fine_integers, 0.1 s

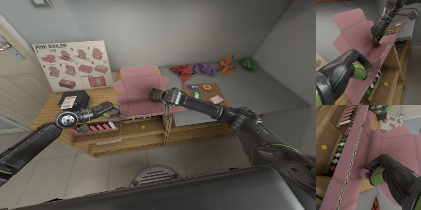R 529 -66 41, 58 -23 -78, 38 93 1, 0, tips 13 44 121, 20 57 124, 3 54 122, -10 43 56, -22 42 51. L 440 161 47, 12 -45 -89, -67 62 -40, 0, tips 16 -43 122, 20 -56 124, 5 -54 123, -10 -42 56, -22 -41 51. Base. Head -8 52. Camera 94 -9 542, 61 -9 -79, -14 -99 0
52884,-6604,4150,4779,24243,-1598,0,1280,4387,12056,1990,5664,12388,342,5387,12228,-999,4325,5562,-2162,4163,5109,43957,16082,4711,11184,-27763,7293,0,1591,-4332,12152,2011,-5574,12382,535,-5352,12347,-1034,-4158,5650,-2175,-4113,5139,0,0,0,-1409,9060

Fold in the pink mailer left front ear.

52815,-6672,3295,4795,24389,-1673,0,2130,7501,10240,2021,3861,11576,516,3887,11336,-1013,4357,5532,-2121,4116,5148,44680,15456,5074,9373,-28760,6034,0,2100,-7637,10150,2014,-3790,11489,474,-3674,11327,-1023,-4351,5555,-2172,-4211,5040,12,19,-2,-1409,9058
